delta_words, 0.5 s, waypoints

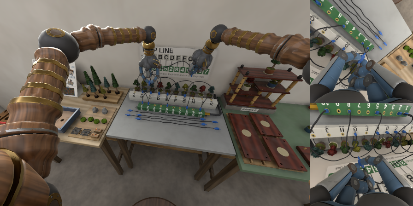R 262 420 758, -21 93 29, -55 -36 76, 0, tips 0 32 124, 9 0 174, 0 -27 67, -19 0 179. L -38 451 702, -2 100 -7, -19 -7 -98, 0, tips 0 -33 125, 15 0 176, 0 27 67, -13 0 176. Base. Camera 700, 0 69 73, 100 0 0

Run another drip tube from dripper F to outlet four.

R left 40 down 73 near 35 tipaway 12 tipleft 9t500501496i493500496m501535459r507500497 L right 64 down 74 near 41 tipaway 25 tipright 5 open 1t500499496i491500495m501465459r510501494 B500500500
